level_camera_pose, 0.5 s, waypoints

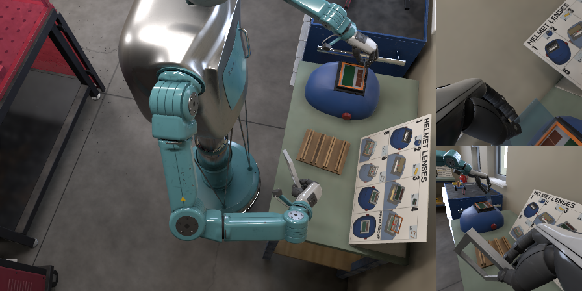R 186 1160 372, -25 81 53, 91 0 42, 0, tips 15 39 123, 21 51 124, 2 51 124. L 464 1170 829, 27 96 -12, -88 30 38, 0, tips 15 -40 124, 21 -53 125, 3 -51 125. Base. Camera 2244, -5 91 40, 100 6 0
R546790343475581553591500542000t500500500i500500500m500500500 L616792457527596488412530538000t500500500i500500500m500500500 B500500500

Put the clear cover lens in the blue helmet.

Rt505536480i497478488m503490495 L616793457527596488412530538000t499489496i499507498m501505497
